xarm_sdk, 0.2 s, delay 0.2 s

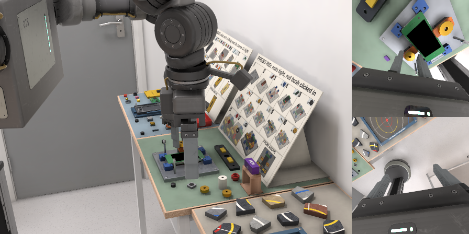R 487 -385 342, 0 0 -100, 0 -100 0, 110. L 448 248 58, 0 0 -100, -62 -78 0, 34. Base. Camera 495 -1078 699, -4 92 -39, 100 2 -5
right.set_servo_cartesian([487.2, -384.9, 341.6, 180.0, 0.0, 0.0])
right.set_gripper_position(850)
left.set_servo_cartesian([447.9, 247.7, 58.4, 179.7, 0.0, -38.5])
left.set_gripper_position(261)
base.move(0.0, 0.0, 0.0)

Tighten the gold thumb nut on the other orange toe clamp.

right.set_servo_cartesian([487.3, -384.9, 341.5, 180.0, -0.1, 0.0])
left.set_servo_cartesian([449.3, 247.4, 58.7, 180.0, 0.0, 14.1])
